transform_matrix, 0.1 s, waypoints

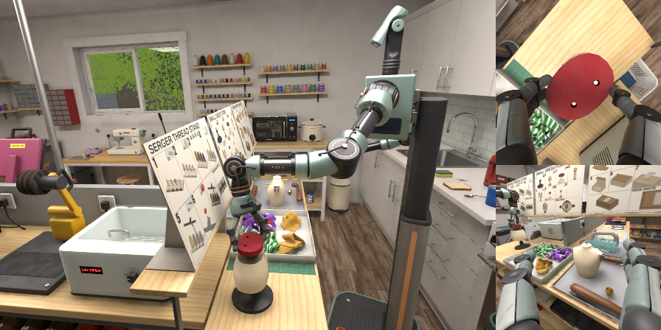R 391 -189 261, 64 77 0, 77 -64 0, 126, tips 0 -75 146, 12 74 147, -12 74 147. L 368 681 221, -23 12 -97, 45 89 0, 87, tips 0 55 146, 12 -46 147, -12 -53 146. Base. Camera 9 1316 692, 47 -83 -29, -88 -48 -4
right matrix: 0.001 0.769 0.639 0.391 0.001 -0.639 0.769 -0.189 1.000 0.000 -0.001 0.261; gripper: 0.126; thumb: 0.000 -0.075 0.146; index: 0.012 0.074 0.147; middle: -0.012 0.074 0.147
left matrix: -0.863 0.449 -0.232 0.368 0.433 0.893 0.119 0.681 0.261 0.002 -0.965 0.221; gripper: 0.087; thumb: 0.000 0.055 0.146; index: 0.012 -0.046 0.147; middle: -0.012 -0.053 0.146
base: 0.000 0.000 0.000

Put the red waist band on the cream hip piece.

right matrix: 0.000 0.769 0.639 0.391 -0.001 -0.639 0.769 -0.188 1.000 0.000 0.000 0.261
left matrix: -0.863 0.449 -0.230 0.368 0.430 0.893 0.128 0.681 0.264 0.012 -0.965 0.213; gripper: 0.072; thumb: 0.000 0.015 0.140; index: 0.012 -0.020 0.144; middle: -0.012 -0.018 0.143
